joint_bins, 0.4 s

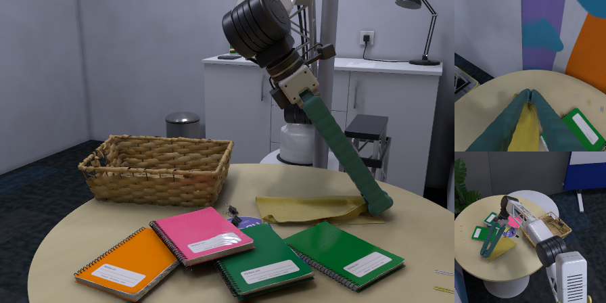R joints -100 42 69 34 82 65, -321 883 778, -52 -26 -81, -44 90 0, 1. Torso joints 136. Camera -399 1765 1146, 39 -87 -31, -91 -41 0

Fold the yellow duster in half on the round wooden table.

130 123 126 127 135 130 1 128
